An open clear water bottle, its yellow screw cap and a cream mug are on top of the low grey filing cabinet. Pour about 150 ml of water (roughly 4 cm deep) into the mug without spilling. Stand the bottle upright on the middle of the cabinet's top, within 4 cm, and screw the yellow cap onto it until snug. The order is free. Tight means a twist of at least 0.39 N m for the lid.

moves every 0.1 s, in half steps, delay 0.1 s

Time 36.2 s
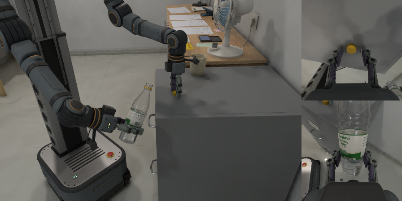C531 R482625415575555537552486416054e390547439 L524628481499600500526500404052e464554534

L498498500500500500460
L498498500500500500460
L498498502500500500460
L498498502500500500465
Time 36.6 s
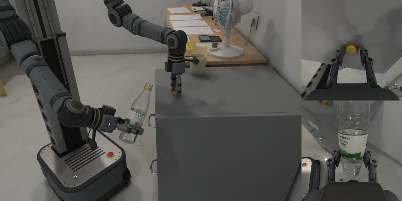C531 R482625414575555537552486416054e390547439 L524628481500600500526500404035e464554534

hold
hold
hold
hold
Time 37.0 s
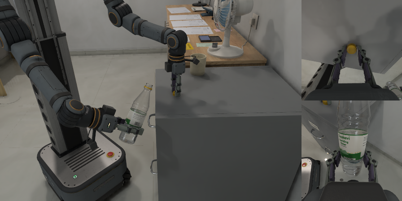C531 R482625415575555537552486416054e390547439 L524628481500600500526500404030e464554534

hold
hold
hold
L498490500
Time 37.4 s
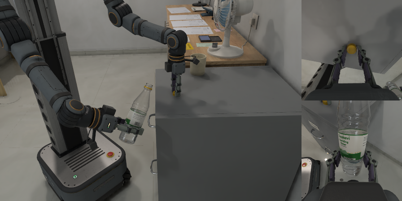C531 R482625415575555537552486416054e390547439 L524628481500600500526500404030e464554534

L498476500
L498462500
L498456502
L498464502
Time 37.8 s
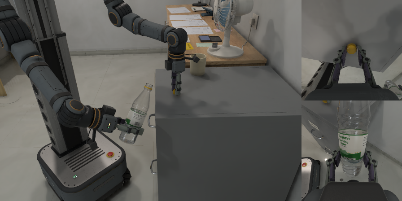C531 R482625415575555537552486416054e390547439 L524625481500600500526500404030e464554535

L498478502
L498490500
hold
hold
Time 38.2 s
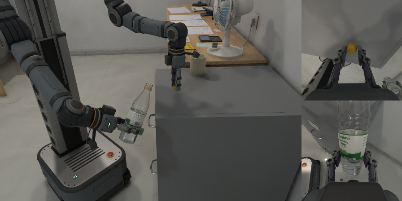C531 R482625415575555537552486416054e390547439 L524620481500600500526500404030e464554536

hold
L498482500500494502500
L496466498500484508500
L493440488497468516500
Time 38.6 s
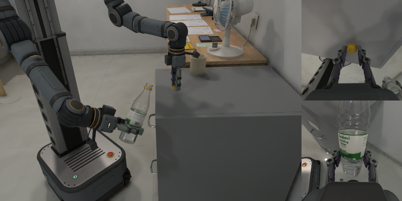C531 R482625415575555537552486416054e390547439 L524620481499600500527501404030e464554536

L487422475497456524500
L479412455496446528500
L472410434496442532500
L464412420496438534500
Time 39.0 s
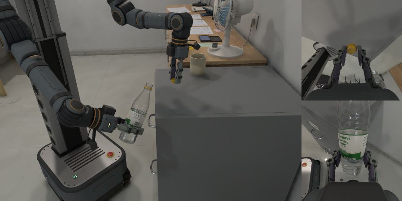C531 R482625415575555537552486416054e390547439 L523608478488599497548503413030e469552534

L463414414496438534500
L463416412496438534500
L463416412496438534500
L463418412496438532500
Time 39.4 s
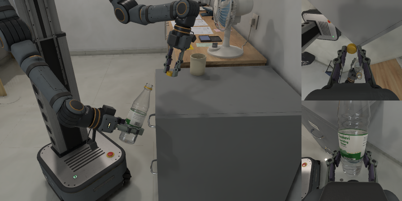C531 R482625414575555537552486416054e390547439 L517594463472595487575514436030e473549525

L461420414496440532500
L459436418494442532500
L456454425494446530500
L457482438497454526500
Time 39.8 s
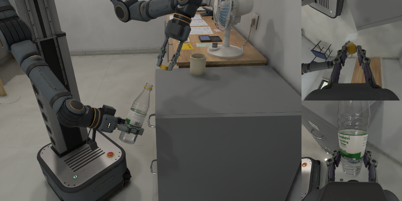C531 R482625414575555537552486416054e390547439 L511580448462588473590529466030e474546518

L461500452497462520500
L470510470497476512500
L479510483498486506500
L488506493
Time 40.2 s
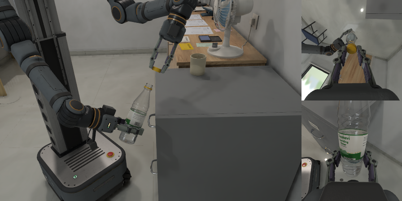C531 R482625414575555537552486416054e390547439 L504579438458582462591540488030e471547516

hold
hold
hold
hold
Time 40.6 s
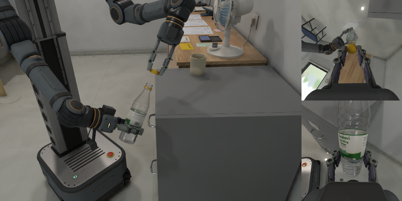C531 R482625414575555537552486416054e390547439 L503580437458582461590541490030e469548516

hold
hold
L494504494
L489510487
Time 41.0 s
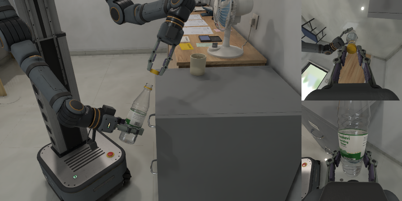C531 R482625414575555537552486416054e390547439 L503580437458582461590541490030e469548516

L483518477
L482524471
L479526473
L481524479
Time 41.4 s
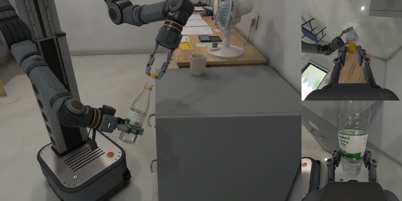C531 R482625414575555537552486416054e390547439 L501583434458582461590542489030e468547514

L485520487
L488518491
L492512496
L492510496
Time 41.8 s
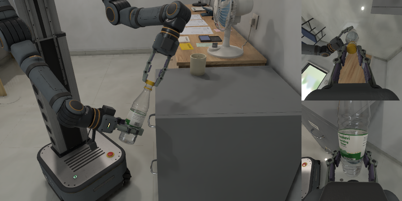C531 R482626414574556537552486416054e390547439 L498587431458582461591541490030e466547512

L492508496
hold
hold
hold
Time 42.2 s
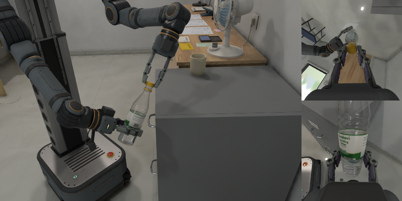C531 R481626414574556537552487415054e390547439 L498588430459582461591541490030e465547511

L494500502
L498496504
L500490506
L502490506
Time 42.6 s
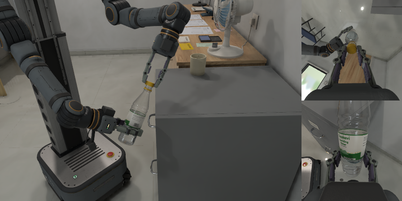C531 R481626414574556537552487416054e390547439 L498588430459582461591541490030e465548511

L502490506
R498494502 L500494504
hold
hold
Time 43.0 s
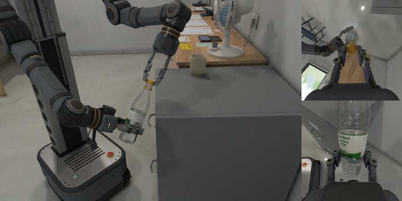C531 R482625414575555537552486416054e390547439 L499587431458582461591541489030e466548512

L498500500
L496500500
L496504498
L494504498
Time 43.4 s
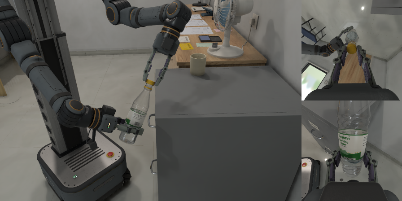C531 R482625414575555537552486416054e390547439 L499587431458582461590541489030e466547512

L492508498
L492506498
L494506498
L494504498
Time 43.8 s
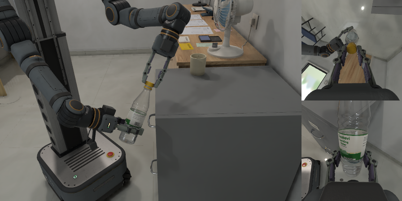C531 R482625414575555537552486416054e390547439 L498588430458582461591541490030e465548511

hold
hold
hold
L496502500481536481500
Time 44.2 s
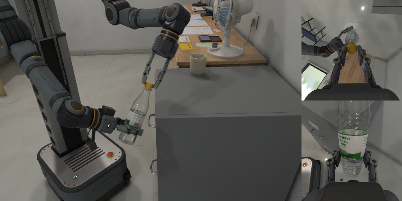C531 R482626414574555537552486416054e390547439 L498589430458582461590541489030e465547511

L494502500462574464500
L494502502447602449500
L494500502443610447500
L494502502443612445500
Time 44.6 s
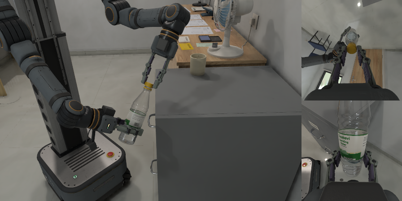C531 R482626414575555537552486416054e390547439 L498589430458582461588527462030e465548511

L496502502443612445500
L496502502443612445500
L496502502441612445500
L496502502441612445500
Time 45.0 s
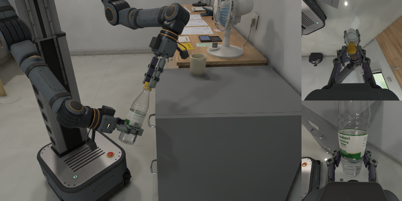C531 R482626414575555537552486416054e390547439 L497589430458582461537476410030e465548511

L496502502441612445500
L496502500443612445500
L498502500443612445500
L498502500443612447500
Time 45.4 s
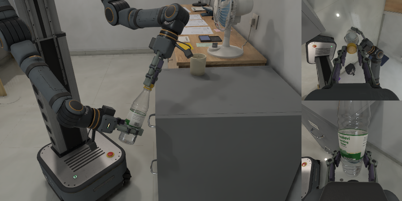C531 R482626414574556537552486416054e390547439 L497589430458582461464446424030e465548512

L498502500441612447500
L498500502441612445500
L496500502441614445500
L496500500443614445500
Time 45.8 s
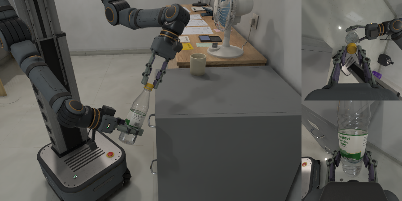C531 R482626414574556537552486416054e390547439 L498589430458582461414450486030e465548512

L498500500443614447500
L498502500443612447500
L498502500441612447500
L496500500443612447500
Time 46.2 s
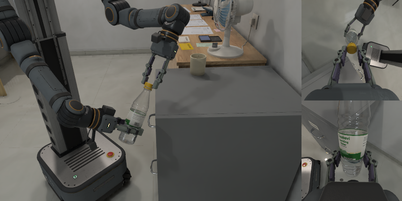C531 R482626414574556537552486416054e390547439 L498589430458582461420487558030e465548511

L496500500443612447500
L496500498443612447500
L496500498443612447500
L496500500443614445500
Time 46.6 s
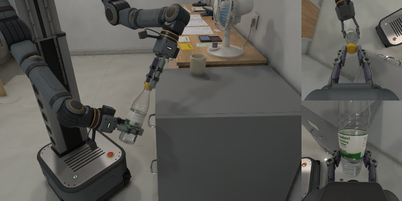C531 R482626414575555536552486416054e390547439 L498589430459582461475532592030e465548511

L496498500445610447500
L496500502460580462500
L496500500477544479500
hold
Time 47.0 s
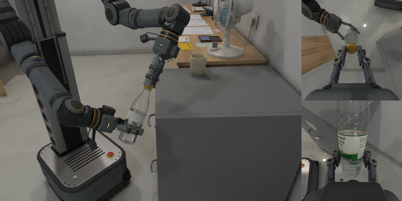C531 R482626414576555534550484415054e389548440 L498589430458582461540555573031e465548511

hold
L498500502
R496492504502494502540
R496492504502494502540
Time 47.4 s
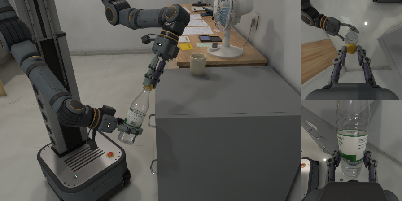C531 R482626414576555535550485415053e389548440 L498589430458582460546557568030e465548511

R496492504502496502540
R496494502502496500540
R496496502502498500540
hold
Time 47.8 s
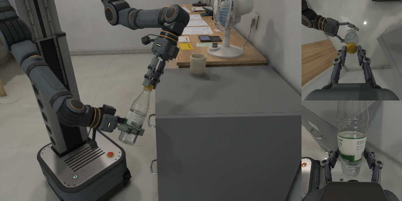C531 R482625414575556537552486416078e390547439 L498590430459582461548556567030e465548511

hold
hold
R496496502
R488492497
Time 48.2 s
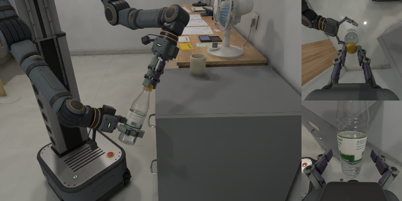C531 R482625414574555538553486416106e390547438 L498590430459582461548556567030e465548511

R478484493 L500494504
R461472486 L509490511500498500500
R449460479 L525482523502498500500
R439454475 L548470541504496498500
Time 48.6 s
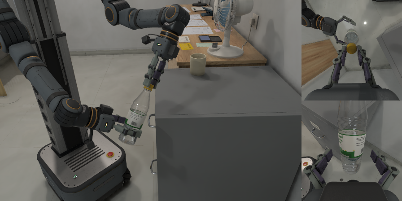C531 R479623413574555537553486416106e387549441 L498589430459582461548556568030e465548511

R439452475 L569458558506494496500
R449462477 L584448571508490494500
R465472484 L592446577510490495500
R480482493 L596446579510490493500
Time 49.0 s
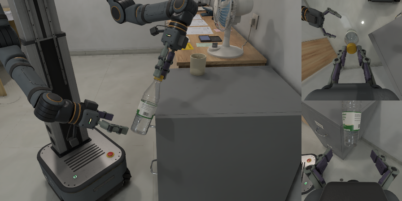C531 R469616408574556537552486416106e376554444 L509584439462585463546552571030e472546516

L596446579510490493500
L596446579510490493500
L596448579512488493500
L598456580515486491500
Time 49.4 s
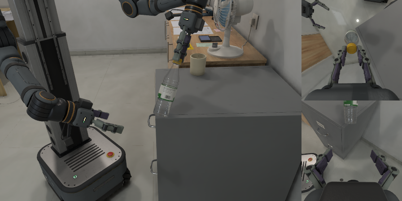C531 R467614407574555537553486416106e374555443 L526575452468589466544545578030e483541523

L600468582519484489500
L601482584523480485500
L601494586525476483500
L603500586527474481500
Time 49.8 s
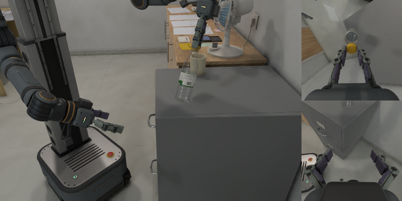C531 R467614407574555538553486416106e374555443 L544569466476593473539534586030e492534527

L603504586529472482500
L603504586529474480500
L599506584529474480500
L588510575525478481500
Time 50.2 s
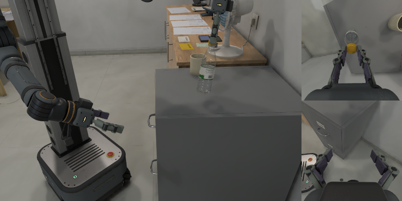C531 R467614407574555538553486416106e374555443 L562570481489599487527516595030e498526528

L573518562521482485500
L548524543
L529528526506494492500
L509522513
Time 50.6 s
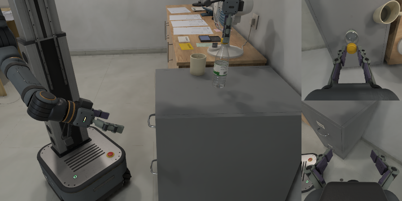C531 R467614407574555538553486416106e374555443 L577573493498600499516502599030e502518525

L502516506
L496506502
hold
hold
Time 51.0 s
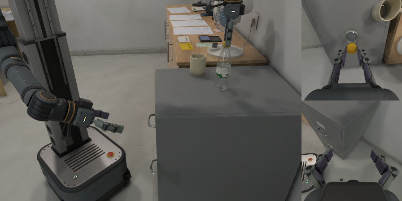C531 R467614407574555538553486416106e374555443 L579577494500600500515500599030e502517524

hold
hold
hold
R500500500
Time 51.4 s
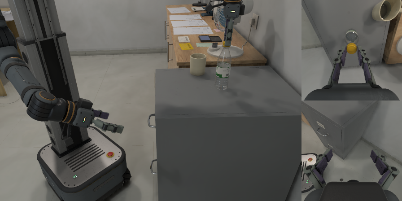C531 R467614407574555538553486416106e374555443 L579577494500600500515500599030e502517524

R500500498
hold
hold
hold
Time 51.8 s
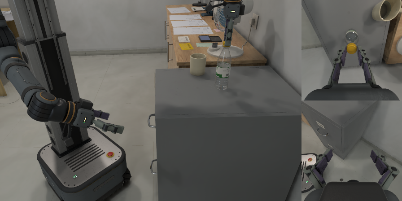C531 R467614407574555538553486416106e374554443 L578577494500600500515500599030e502517524

L496500500500500500534
hold
hold
hold
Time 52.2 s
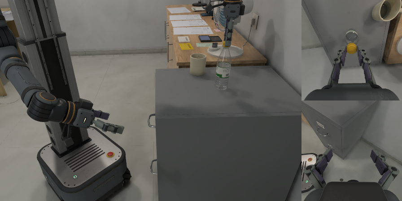C531 R467614407574555538553486416106e374554443 L578577494500600500515500599034e502516524

hold
L494496502
L494494502500500500540
L494484502500500500540
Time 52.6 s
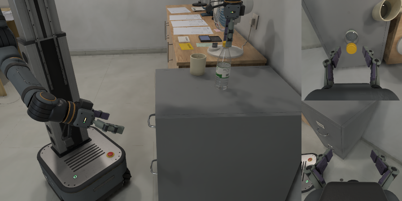C531 R467614407574555538553486416106e374554443 L579577494500600500515500599065e502516524

L496472502500500500537
L496452502
L496440502
L496440502
